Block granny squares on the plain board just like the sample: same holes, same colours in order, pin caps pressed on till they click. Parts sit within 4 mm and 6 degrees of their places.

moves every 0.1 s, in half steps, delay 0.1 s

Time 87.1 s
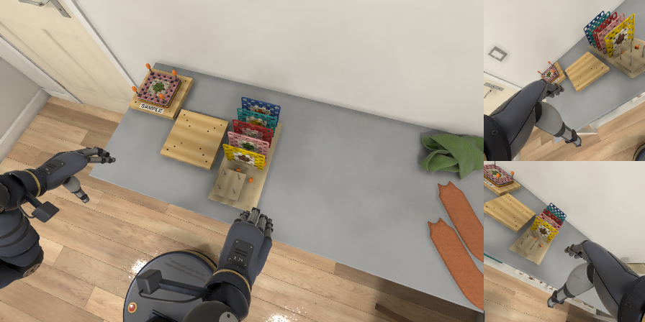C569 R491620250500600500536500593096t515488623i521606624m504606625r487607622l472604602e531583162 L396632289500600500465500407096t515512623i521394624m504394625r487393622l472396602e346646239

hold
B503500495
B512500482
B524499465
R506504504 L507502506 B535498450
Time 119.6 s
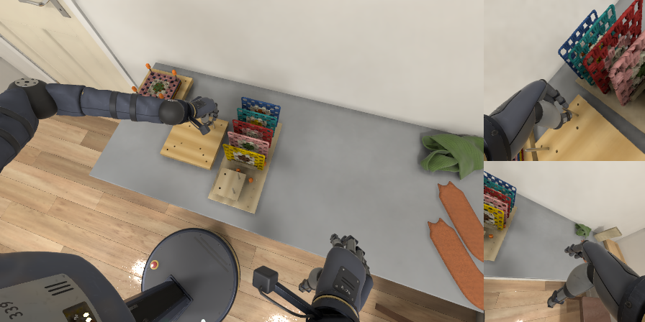C569 R531620240500600500567500574096t515488623i521606624m504606625r487607622l472604602e537583144 L462675357503600505441506420002t515465624i516441625m507455563r490457556l478458551e369601330

Lm500501508r500502507l501502506
Lt500502500m500500505r500500504l500501503
Lr500500504
Lm499500502r500500502l500500502
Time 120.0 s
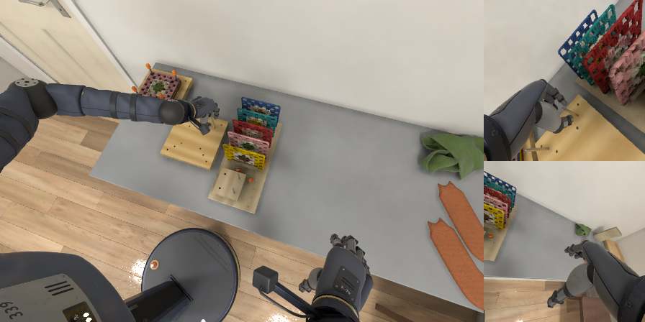C569 R531620240500600500567500574096t515488623i521606624m504606625r487607622l472604602e537583144 L462675357503600505441506420011t515472624i515434625m507457570r490459562l478460556e369601330

Lr500500502
Lm500500502r500500502
Lm500500502r500500502l501500502
L500496500m500500502r500501501
L499474498m500500502r500501501
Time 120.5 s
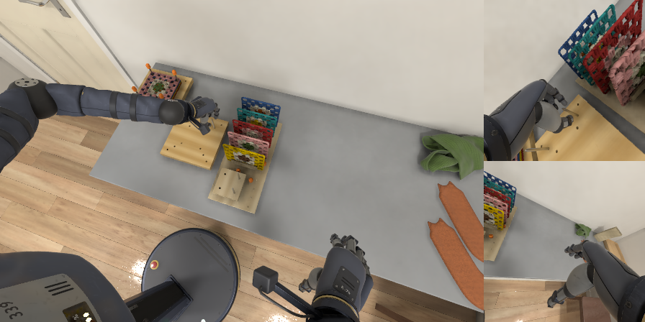C569 R531620240500600500567500574096t515488623i521606624m504606625r487607622l472604602e537583144 L462675357503600505441506420012t515472624i515434625m506457572r490459565l479461559e369601330

L499446498
L502412496
L509392486e492454515
L525408449501502502500e512466514
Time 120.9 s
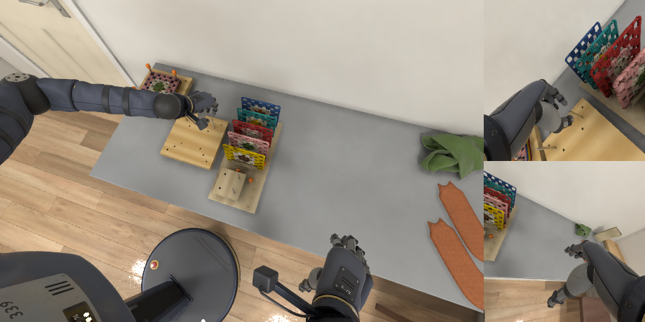C569 R531620240500600500567500574096t515488623i521606624m504606625r487607622l472604602e537583144 L462664356503600505441506420011t515472624i515434625m506457574r490460566l479461559e367597331

L539440411e533492508
L552474389500502500500e555516502
L558492386e570526498
L558504384499502498500e583532492
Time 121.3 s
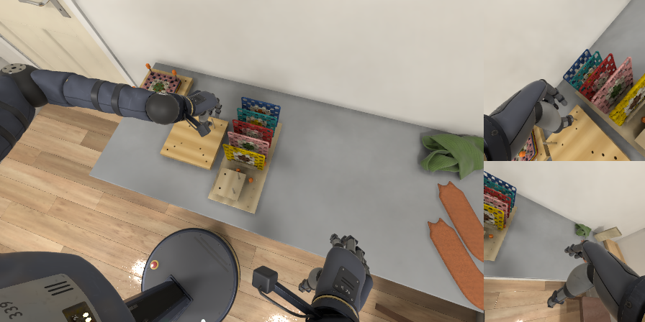C569 R531620240500600500567500574096t515488623i521606624m504606625r487607622l472604602e537583144 L469650340503600506440507420011t515472624i515434625m506457574r490460566l479461559e373594333

L558506384e586534486
L555506386500504500500e589534481
L551508397e585530476
R500500500 L538532425e561534473
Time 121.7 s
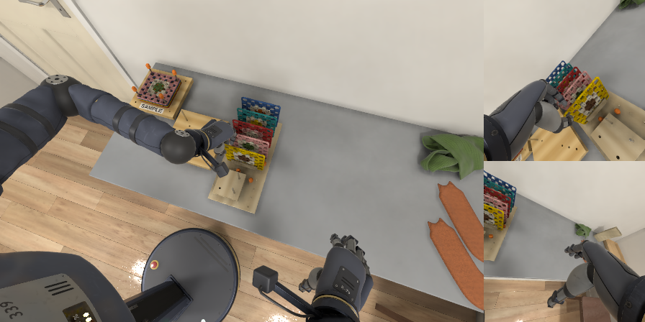C569 R531620240500600500567500574096t515488623i521606624m504606625r487607622l472604602e537583144 L481651315504600506439507421011t515472624i515434625m506457574r490460566l479461559e391601330

L523556453e536536474
L509564479e513532481
L502556496e499524487
L498542501e493516492
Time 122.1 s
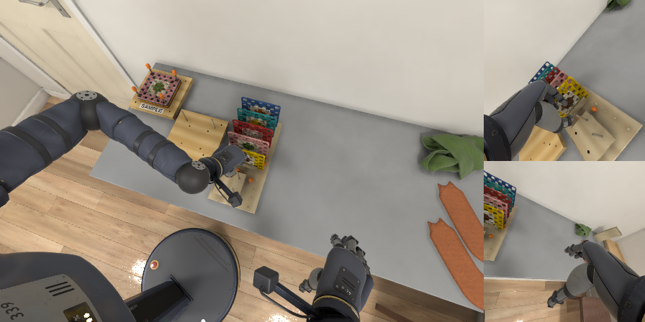C569 R532620240500600500567500574096t515488623i521606624m504606625r487607622l472604602e537583144 L487661304504600506438507422011t515472624i515434625m506457574r490460566l479461559e400609324

L499528498
L499514498
hold
hold
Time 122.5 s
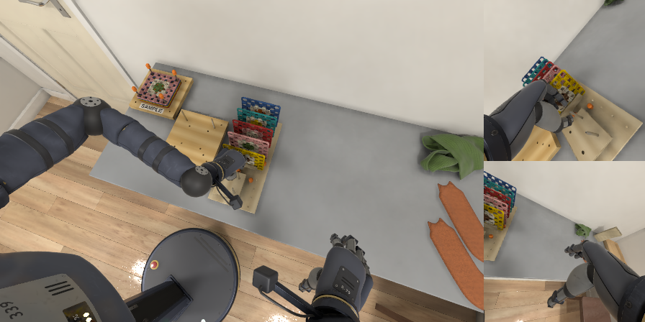C569 R531620240500600500567500574096t515488623i521606624m504606625r487607622l472604602e537583144 L486667304504600506438507422011t515472624i515434625m506457574r490460566l479461559e400611323

hold
L498520501
L498540501
L500540500
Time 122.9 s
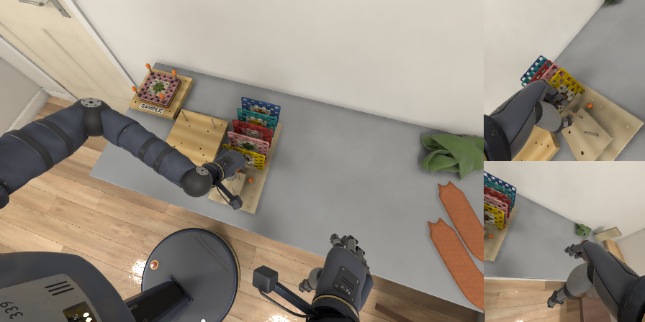C569 R531620240500600500567500574096t515488623i521606624m504606625r487607622l472604602e537583144 L486670304504600506438507422011t515472624i515434625m506457574r490460566l479461559e399612323

L500528500
L500514500
hold
hold
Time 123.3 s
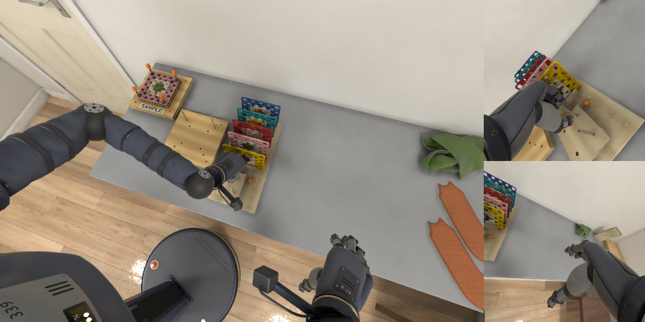C569 R531620240500600500567500574096t515488623i521606624m504606625r487607622l472604602e537583144 L486675304504600506438507422011t515472624i515434625m506457574r490460566l479461559e399615321

Lt500496500i500504500
L500500500t500495500i500505500
Lt500495500i500505500
Lt500495500i501505500
Lt500496500i501505500
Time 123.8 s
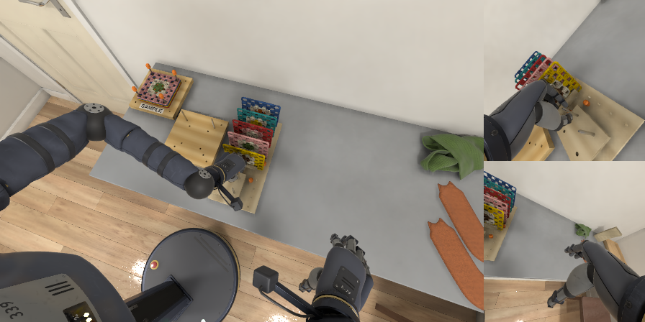C569 R531620240500600500567500574096t515488623i521606624m504606625r487607622l472604602e537583144 L486675304504600506438507422004t515467624i516439626m506457574r490460566l479461559e399615321

Lt500496500i501505500
Lt500495500i500505500
Lt500495500i500505500
Lt500497500
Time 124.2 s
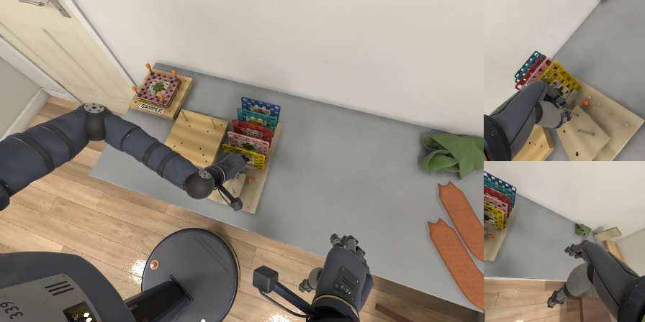C569 R531620240500600500567500574096t515488623i521606624m504606625r487607622l472604602e537583144 L486675304504600506438507422000t515462625i516444626m506457574r490460566l479461559e399615321

Lt500496498i501505498r500500499
Lt501492497i502509496m500500497r500500497l500500498
Lt501490496i502509496
L500496500t501489497i501510497m500500497r500500497l501500497
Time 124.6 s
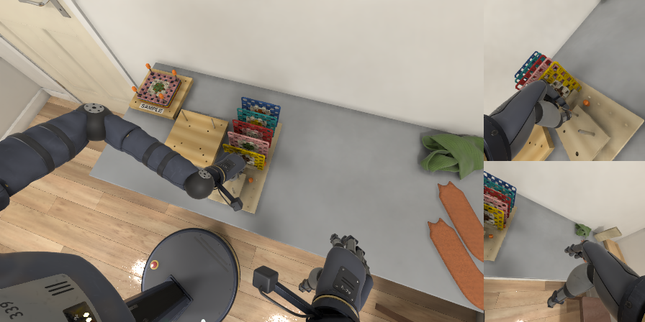C569 R531620240500600500567500574096t515488623i521606624m504606625r487607622l472604602e537583144 L486675304504600506438507422000t515462624i517446625m506457573r490460564l479460559e399615321

L497480500t501490497m500500497r500500497
L497460500t501493498i501507498m500500497l501499498e499480514
L500450503t501496499i501505498m500500497r500500497l500500498e500474516
L501450504r500499498l500500498e502476514
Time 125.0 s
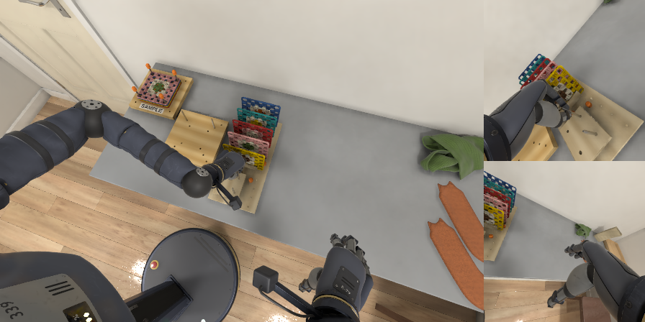C569 R531620240500600500567500574096t515488623i521606624m504606625r487607622l472604602e537583144 L486670304504600506438507422000t515462624i516445626m506457569r490460561l479460556e399613322

L501460502500500500500m500499499l500500499
L499474498
L500488497
hold
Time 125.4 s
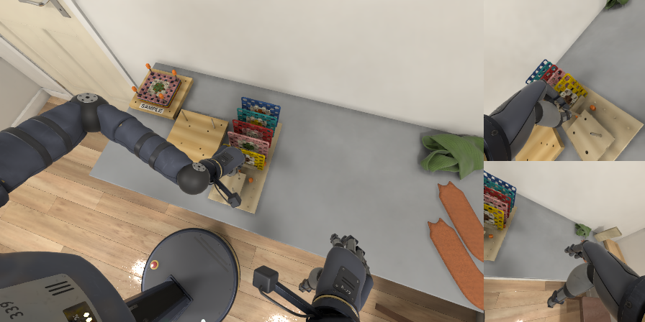C569 R531620240500600500567500574096t515488623i521606624m504606625r487607622l472604602e537583144 L486662304504600506438507422000t515462625i516445626m506456567r490459560l479460554e399609324

L500500500
hold
L496498501
L485486507
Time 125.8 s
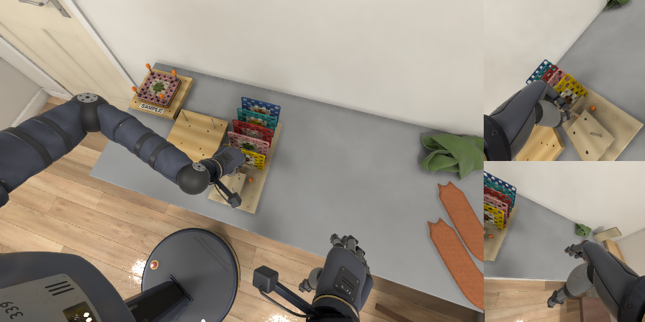C569 R532620240500600500567500574096t515488623i521606624m504606625r487607622l472604602e537583144 L486662304504600506438507422000t515462625i516445626m506456567r490459560l479460554e399609324

L468476515
L437480528
L409492542e403474523
L396500551500498500500e385468520
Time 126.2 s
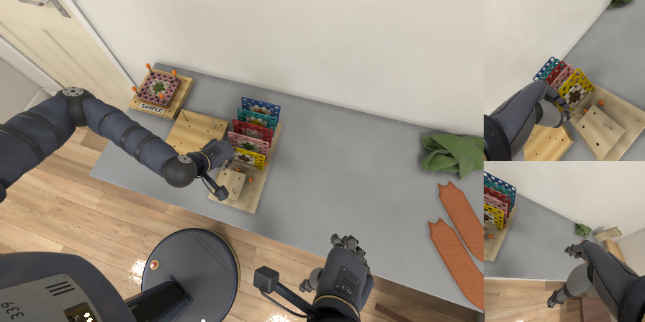C569 R532620240500600500567500574096t515488623i521606624m504606625r487607622l472604602e537583144 L474659310504600506438508422000t515462625i516445626m506456567r490459560l479460554e386605328

L393502556e377464511
L390502556500498500500e372458502
L390500556e372450492
L391498555500498500500e378446481
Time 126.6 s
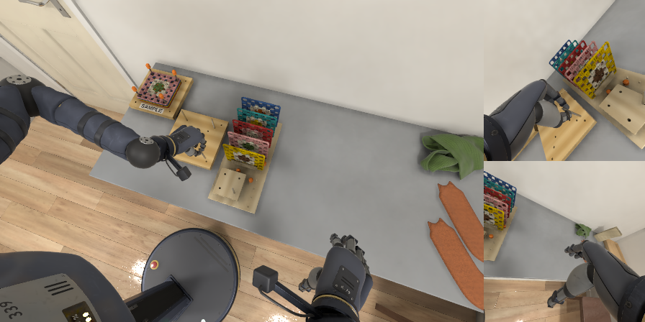C569 R531620240500600500567500574096t515488623i521606624m504606625r487607622l472604602e537583144 L450659322505600507439508421000t515462625i516445626m506456567r490459560l479460554e359596329

L397498552
L409502547
L422508544500498500500
L439516534
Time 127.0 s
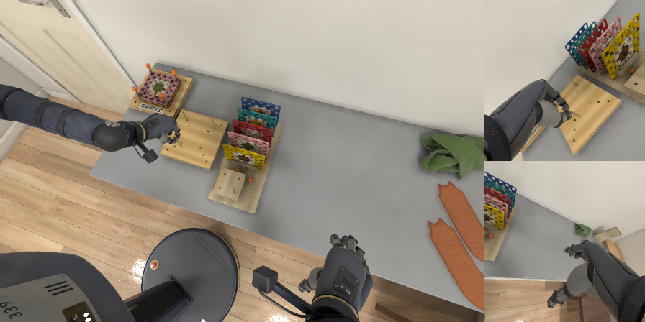C569 R531620240500600500567500574096t515488623i521606624m504606625r487607622l472604602e537583144 L432659332505600506440508420000t515462625i516445626m506456567r490459560l479460554e342588325

L455524521
L469524513
L479518510
L491510505
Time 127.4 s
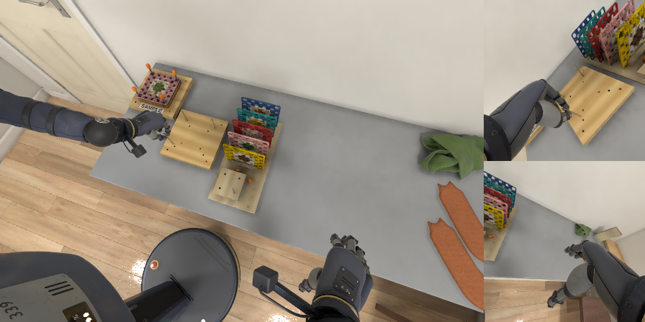C569 R531620240500600500567500574096t515488623i521606624m504606625r487607622l472604602e537583144 L423664337505600507440508420000t515462625i516445626m506456567r490459560l479460554e333583320

hold
hold
hold
L500510500
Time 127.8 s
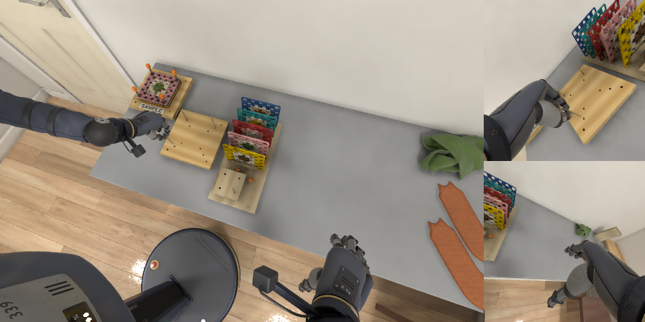C569 R531620240500600500567500574096t515488623i521606624m504606625r487607622l472604602e537583144 L423665337505600507440508420000t515462625i516445626m506456567r490459560l479460554e333583320

L498522501
L497522500
L498516501
L498510501
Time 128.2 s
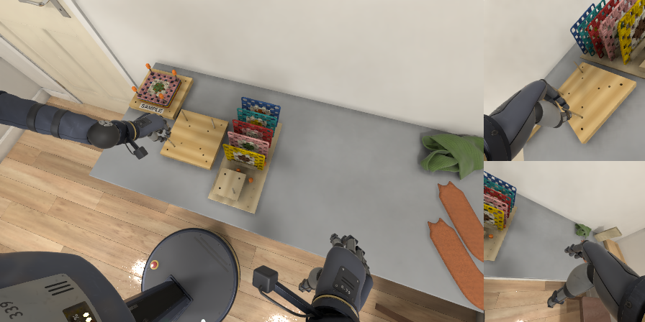C569 R531620240500600500567500574096t515488623i521606624m504606625r487607622l472604602e537583144 L423668337505600507440508420000t515462625i516445626m506456567r490459560l479460554e333585321

Lt502494498i501504499m500500501r500500501
hold
hold
L498504501
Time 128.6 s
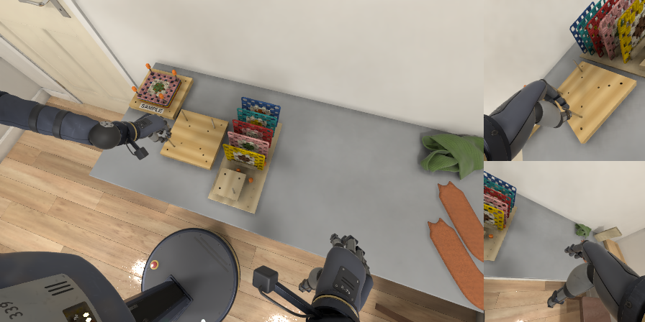C569 R531620240500600500567500574096t515488623i521606624m504606625r487607622l472604602e537583144 L422669337505600507440508420000t516461624i517444626m506456568r490459560l479460554e334585321

L497508500
L498508501
L501506502
L500506500
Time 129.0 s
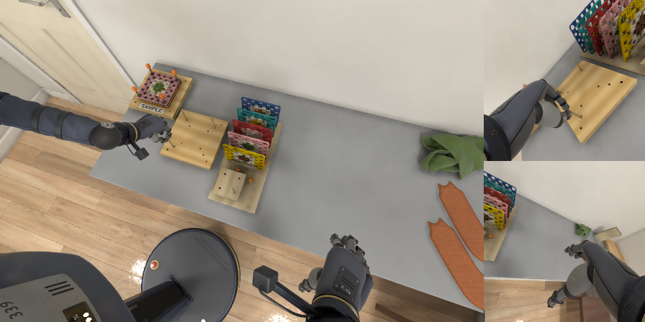C569 R531620240500600500567500574096t515488623i521606624m504606625r487607622l472604602e537583144 L422671337505600507440508420000t516461624i517444626m506456568r490459561l479460554e334586321

L499506498t500496499i500506498
hold
Lt501495499i501507498m500500499r499499499
Lt501493498i501508498
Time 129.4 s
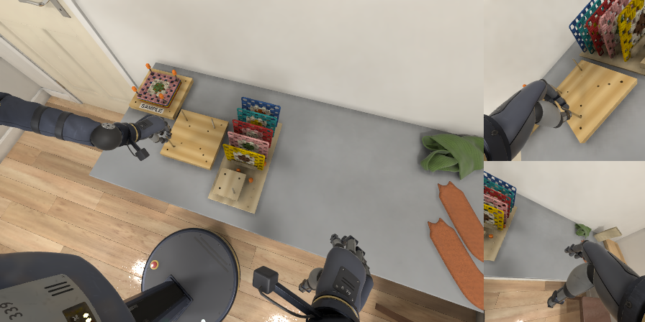C569 R531620240500600500567500574096t515488623i521606624m504606625r487607622l472604602e537583144 L422671337505600507440508420000t515462624i516445626m506456568r490459560l479460554e334586321

Li501508497m500500498r500499498l500499499
L500500500t501491497i502510496m500500497r500499498l500499498
L502484499i502510496r500499497
L502466499t501490497m500500497l500499498
L500462500t501493498i501506498
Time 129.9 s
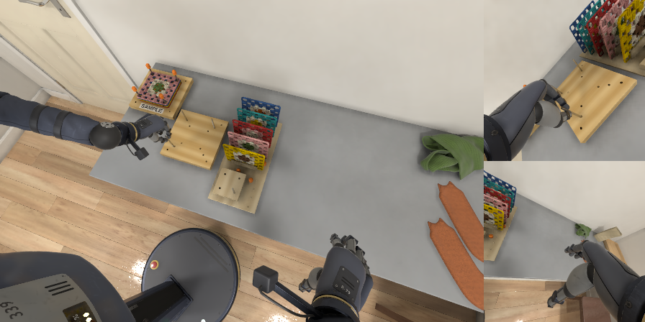C569 R531620240500600500567500574096t515488623i521606624m504606625r487607622l472604602e537583144 L422669337505600506440508420000t516461624i517446625m507456565r490458558l478459553e334586321

L497472500t500496499i500504499m500500501r500500501l501500500
L498486501r500501502l501501502
Lm500500503
Lr500501502l500501502
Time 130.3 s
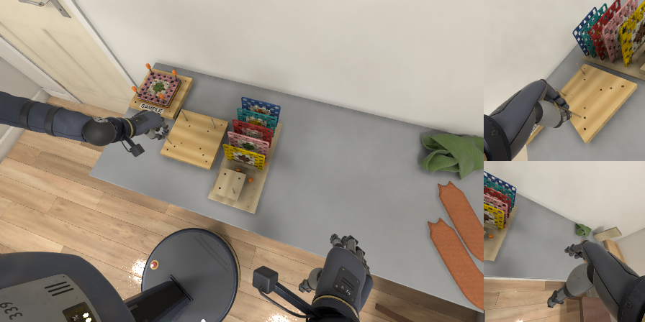C569 R531620240500600500567500574096t515488623i521606624m504606625r487607622l472604602e537583144 L422664337505600507440508420000t515462625i516445626m507456565r490458558l479459553e332583320

L500500500
L502502499
L503512497
L503522497m500501501
L502524499
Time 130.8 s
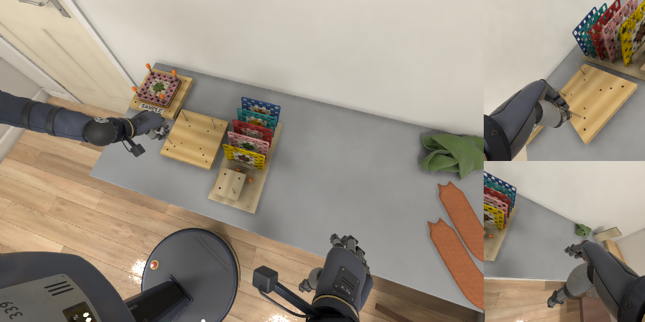C569 R531620240500600500567500574096t515488623i521606624m504606625r487607622l472604602e537583144 L422665337505600507440508420000t515462625i516445626m507456567r490459560l478460554e332584320

L502518499
L500510500
L499504498
hold
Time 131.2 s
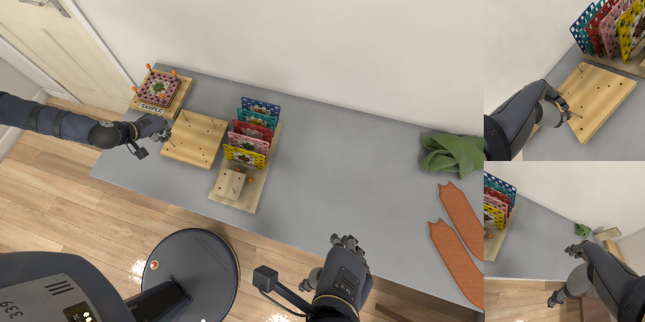C569 R531620240500600500567500574096t515488623i521606624m504606625r487607622l472604602e537583144 L423669337505600507440508420000t515462625i516445626m507457568r490459560l478460554e334586320

L500500500
hold
hold
hold
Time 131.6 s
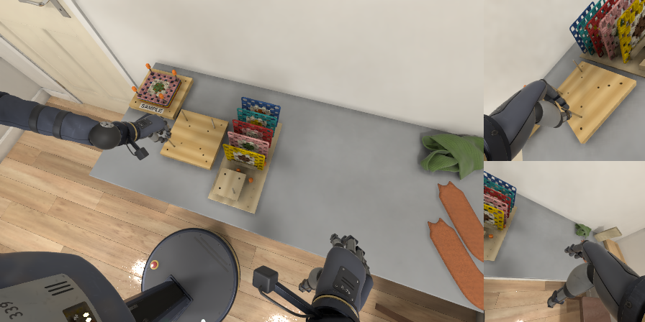C569 R531620240500600500567500574096t515488623i521606624m504606625r487607622l472604602e537583144 L423669337505600507440508420000t515462625i516445626m507457568r490459560l478460554e334586321

L503500500
hold
hold
hold
L500502500
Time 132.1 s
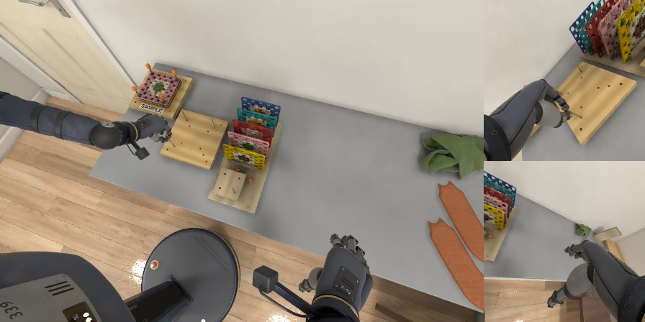C569 R531620240500600500567500574096t515488623i521606624m504606625r487607622l472604602e537583144 L423669337505600507440508420000t515462625i516445626m507457568r490459560l478460554e334586321

L500506500
L500508500
L500508500e507498505
L500506500
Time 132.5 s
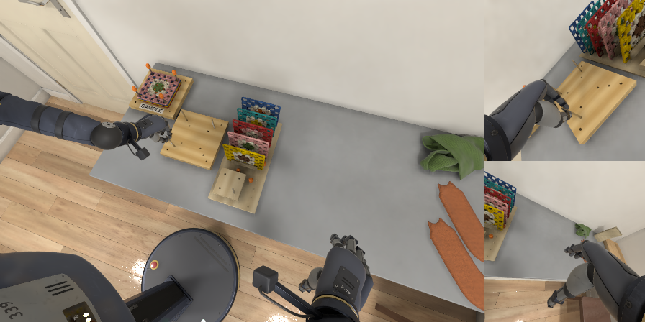C569 R531620240500600500567500574096t515488623i521606624m504606625r487607622l472604602e537583144 L423670337505600507440508420000t515462625i516445626m507457568r490459560l478460554e334587321

L500504500
hold
hold
L500500500
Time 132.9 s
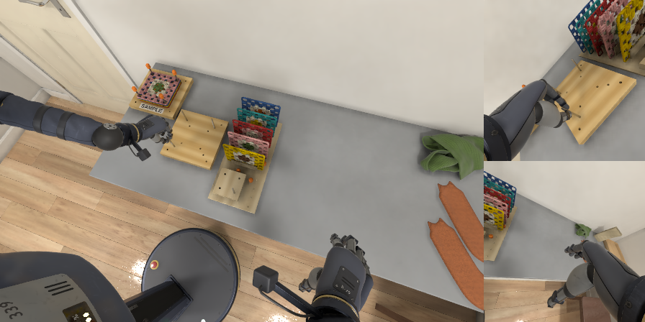C569 R531620240500600500567500574096t515488623i521606624m504606625r487607622l472604602e537583144 L423672337505600507440508420000t515462625i516445626m507457568r490459560l478460554e335586321

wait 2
L498504501
L497510503499500498500
L498514501
L498516501499500498500
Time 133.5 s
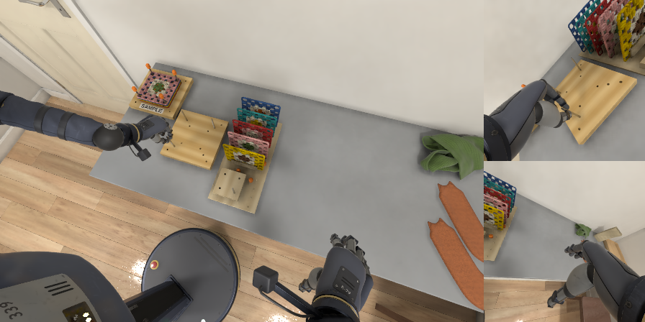C569 R531620240500600500567500574096t515488623i521606624m504606625r487607622l472604602e537583144 L423673337505600506441508420000t515462625i516445626m507457568r490459560l478460554e335587321

L500514500
L500508500
hold
hold
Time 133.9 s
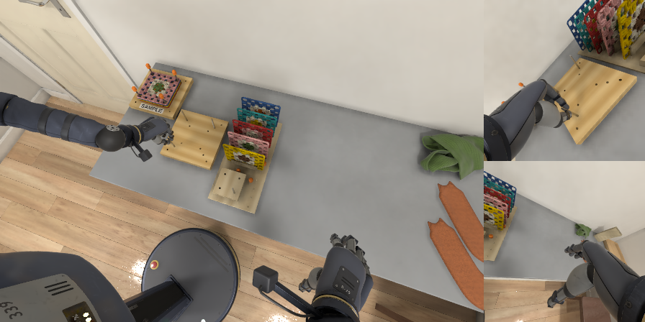C569 R531620240500600500567500574096t515488623i521606624m504606625r487607622l472604602e537583144 L423675338506600506441508420000t515462625i516445626m507457568r490459560l478460554e336588321

L500500500
hold
Lt500496499i500504499
Lt500499500i500501500
Lt500501500i500499500
Lt500502500i500498500
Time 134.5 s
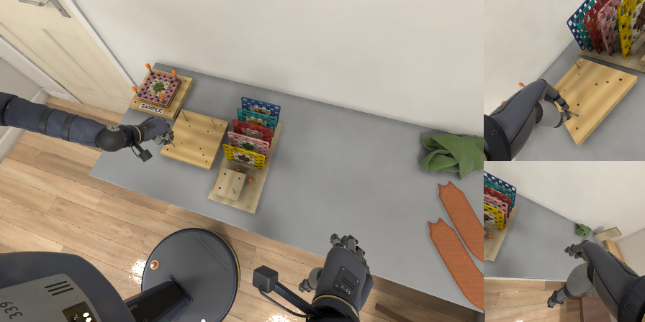C569 R531620240500600500567500574096t515488623i521606624m504606625r487607622l472604602e537583144 L423676338506600506441508420000t515463625i516444626m507457568r490459560l478460554e336588321

Lt500504500i499497500
Lt500505500i499495500
Lt500508500i499491500m500500502r500500502l500500502
Li499492499r500501504l500501504
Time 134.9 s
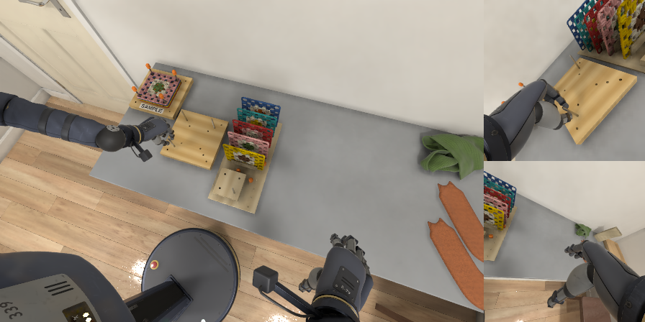C569 R531620240500600500567500574096t515488623i521606624m504606625r487607622l472604602e537583144 L423675338506600506441508420003t515467625i516441626m507457568r490459560l478460554e336588321

Lm500500502r500501505
Li500498500m500500502r500501503l501501503
Lm500500502r500500502
Lm500500502
Lm500500502r500500501l500500501
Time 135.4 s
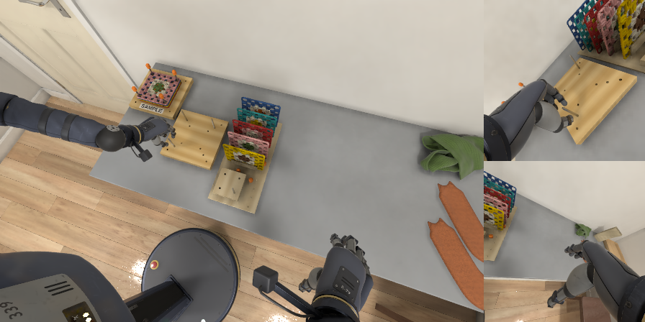C569 R531620240500600500567500574096t515488623i521606624m504606625r487607622l472604602e537583144 L423675338506600506441508420012t515472625i515434626m507457572r490460566l479461559e336588321

Lm499500502
Lm499500502
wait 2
L500468500
L506440498
L538442470
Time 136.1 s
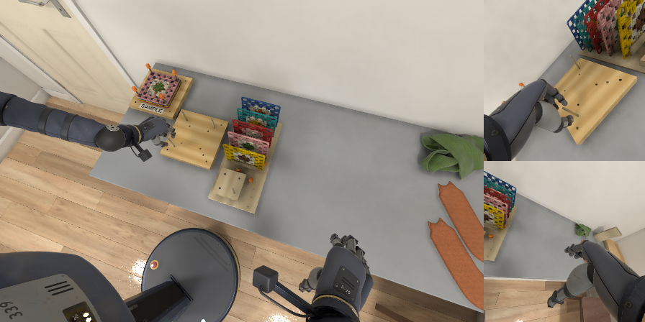C569 R531620240500600500567500574096t515488623i521606624m504606625r487607622l472604602e537583144 L423673338506600506441508420012t515472625i515434626m506457574r490460566l479461560e335587321

L575464437500502500500
L602484422e590558536
L609498418500502503500e615568535
L611500414e629570526
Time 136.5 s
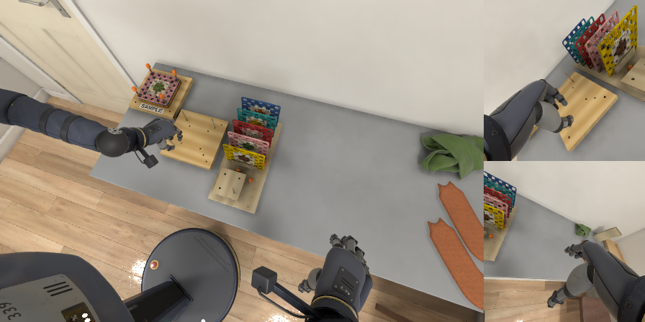C569 R531620239500600500567500574096t515488623i521606624m504606625r487607622l472604602e537583144 L436664327506600506440508420012t515472625i515434626m506457574r490460566l479461560e344592325

L607496410500502500500e634568511
L603494411500502500500e633562498
L601496418501502502500e631556487
L593496427e622542479
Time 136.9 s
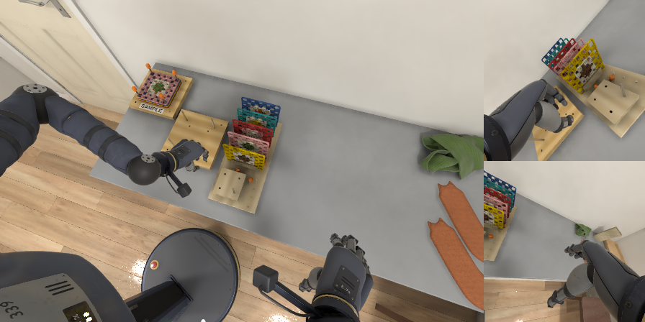C569 R531620240500600500567500574096t515488623i521606624m504606625r487607622l472604602e537583144 L459664308505600506439508421012t515472625i515434626m506457574r490460566l479461560e372606328

L582498436500502500500e605530475
L565506449
L548518461
L532520475
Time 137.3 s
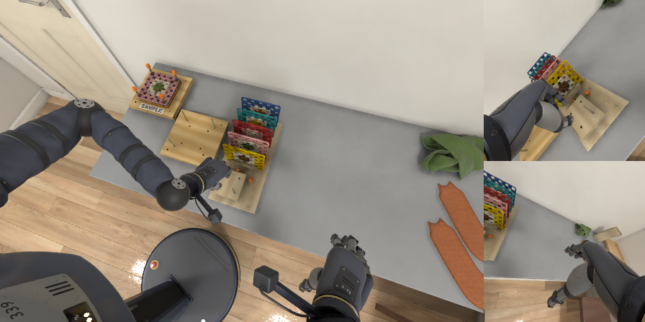C569 R532620240500600500567500574096t515488623i521606624m504606625r487607622l472604602e537583144 L478665293504600506438507422012t515472625i515434626m506457574r490460566l479461560e398615321

L519518486
L510512494
L503504497
hold
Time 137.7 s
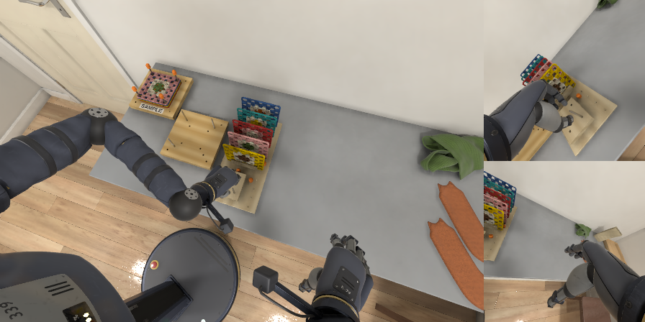C569 R531620240500600500567500574096t515488623i521606624m504606625r487607622l472604602e537583144 L482668290505600506438507422012t515472625i515434626m506457574r490460566l479461560e400617319

hold
L500520503
L500538503
L500538503e496508495
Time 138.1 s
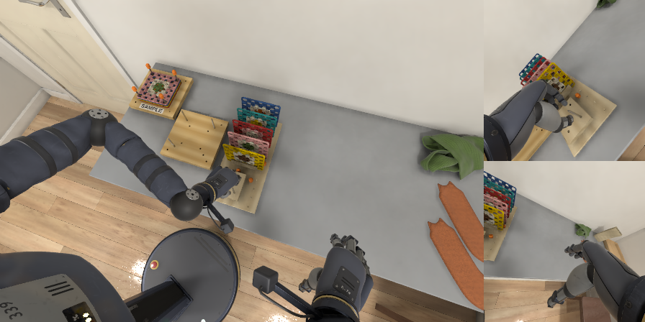C569 R531620240500600500567500574096t515488623i521606624m504606625r487607622l472604602e537583144 L482671290505600506438507422012t515472625i515434626m506457574r490460566l479461560e400617318

L500526503
L500514503
hold
hold
